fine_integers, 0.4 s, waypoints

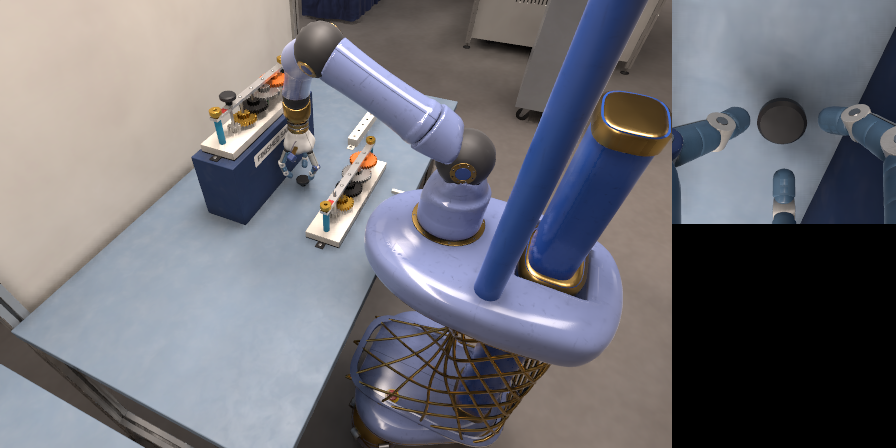R 529 -143 54, 0 0 -100, 98 -22 0, 55, tips 0 -36 146, 31 18 146, -31 18 146. Base. Camera -8 682 822, 32 -62 -71, -89 -45 0
52941,-14271,5355,24520,19616,27,5534,0,-3564,14635,3103,1791,14636,-3077,1779,14631,0,0,0

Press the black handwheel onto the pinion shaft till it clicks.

52762,-14207,3565,24534,19602,36,5531,0,-3570,14622,3086,1781,14601,-3068,1812,14624,56,27,1
